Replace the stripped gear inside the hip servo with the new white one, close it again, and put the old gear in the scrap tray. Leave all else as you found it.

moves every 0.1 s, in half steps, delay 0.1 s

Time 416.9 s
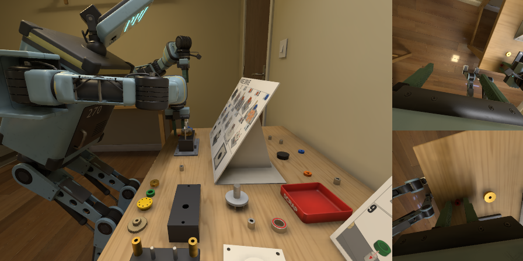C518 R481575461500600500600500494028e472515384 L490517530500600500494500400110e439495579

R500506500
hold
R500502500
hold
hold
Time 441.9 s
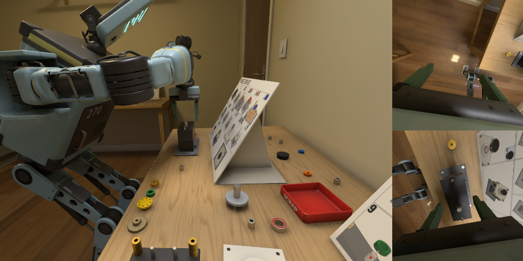C518 R493547427500600501600500494071e468504355 L489517530500600500494500400110e439496579

R513498587
R512510585
R511520579
R513530567
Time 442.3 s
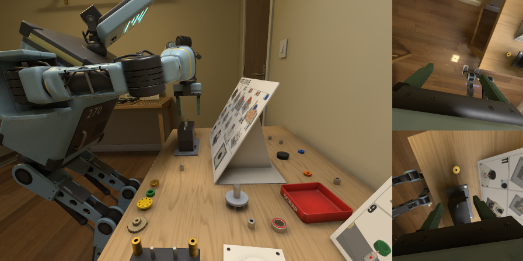C518 R496547445500600500600500494071e472503373 L490517530500600500494500400110e439496579

R514534554
R512532541
R508526529
R505514515
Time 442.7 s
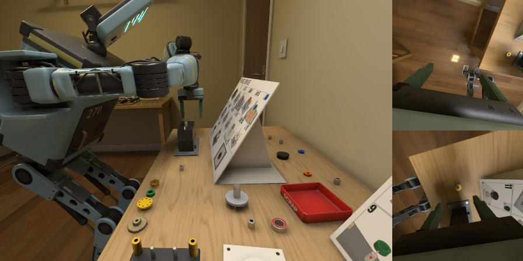C518 R498554459500600500600500494071e473506387 L490517530500600500494500400110e439496579

hold
R500500500
hold
R500502500500500500467
R500512500
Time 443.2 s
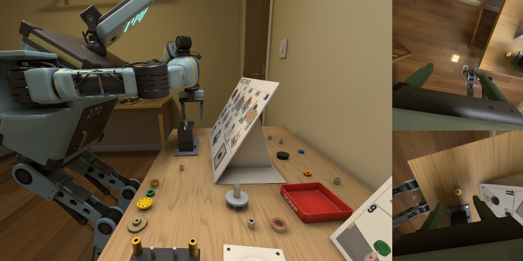C518 R499555460500600500600500494071e473507387 L490517530500600500494500400110e439496579

R500526500
R498540500
R498548502
R498552502
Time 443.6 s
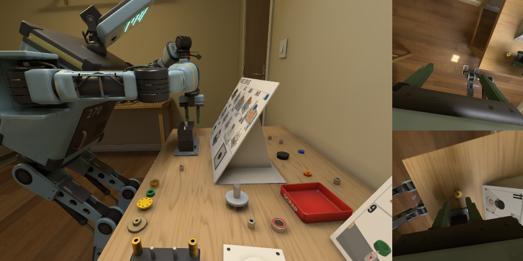C518 R499562460500600500600500494038e473509387 L490517530500600500494500400110e439496579

R498552502
R500544502
R502532502
R500516500
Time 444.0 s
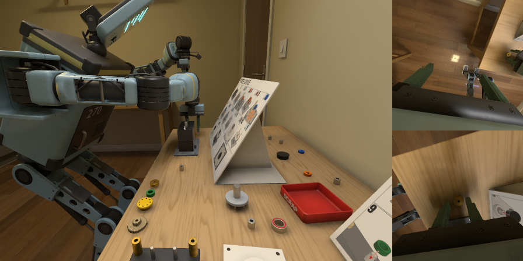C518 R499572460500600500600500494038e472515388 L490517530500600500494500400110e439496579

hold
R500500500
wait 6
R502502498
R502506498
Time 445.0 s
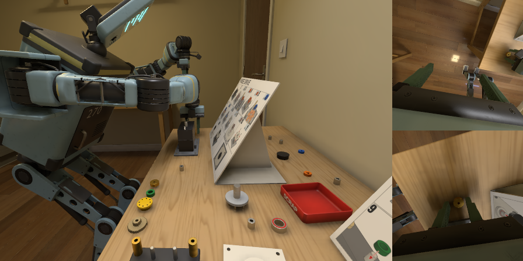C518 R499573460500600500600500494038e472516388 L490517530500600500494500400110e439496579

R502508498
R502506500
R502504500
hold
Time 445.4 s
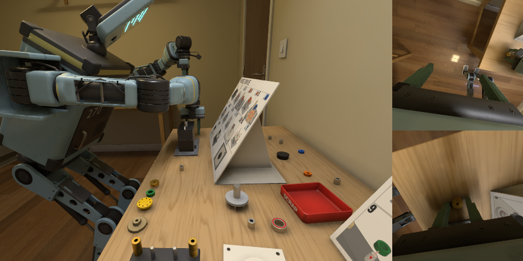C518 R499575460500600500600500494038e472517387 L490517530500600500494500400110e439496579

hold
hold
R500500500500500500494
hold
R500500500500500500494
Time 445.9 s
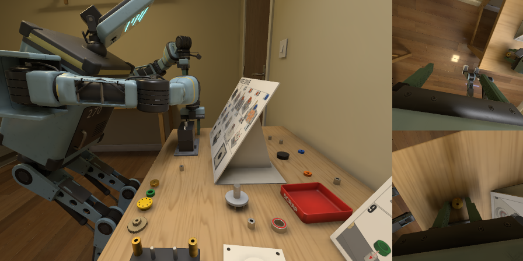C518 R499575460500600500600500494031e472517388 L490517530500600500494500400110e439496579

hold
R500500500500500500494
hold
hold
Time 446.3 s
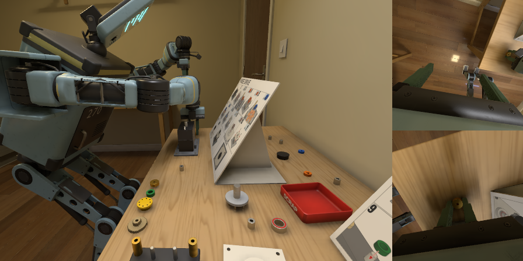C518 R499575460500600500600500494023e472517388 L490517530500600500494500400110e439496579

hold
R500500500500500500494
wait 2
R500488500
R500476500
R498462500
R498454500
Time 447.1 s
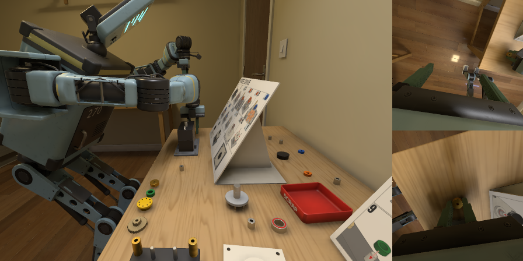C518 R499572460500600500600500494023e472516387 L490517530500600500494500400110e439496579

R500444498
R502436500
R502430500
R500428498
